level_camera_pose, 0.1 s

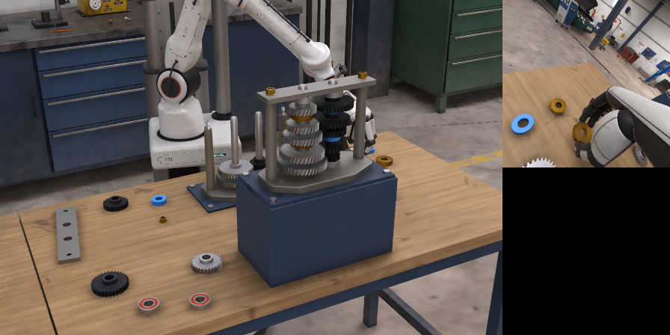R 293 811 1847, 1 100 0, 71 -1 -70, 41, tips 21 34 176, 35 97 178, 8 97 177, -14 60 80, -31 59 72. Base. Camera 1676, -1 43 91, 100 2 0
R573703712501600500571499430041t500500500i500500500m500500500r500500500l500500500 B500500500

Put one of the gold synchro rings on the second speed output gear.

R573692712500600500571500430027t504536489i497481495m500483494r500501500
